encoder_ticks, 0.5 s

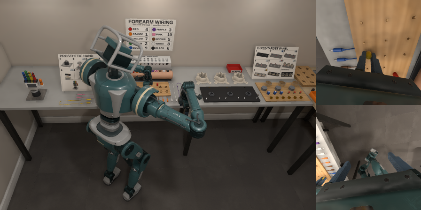R joints 91 91 -84 136 -85 95 -90, 290 -343 1023, 0 0 -100, -71 -70 0, 110. L joints 63 26 -82 89 -114 85 -4, 463 89 834, 0 0 -100, 92 40 0, 15. Torso joints 426. Base. Camera -707 -774 2120, 60 38 -71, 59 -81 6
3087,3085,1087,3592,1079,3127,1026,110,2768,2340,1113,3059,751,3018,2003,15,426,0,0,2048

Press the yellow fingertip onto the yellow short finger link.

3087,3085,1087,3592,1079,3127,1026,110,2785,2347,1123,3079,766,3041,2010,0,426,0,0,2048
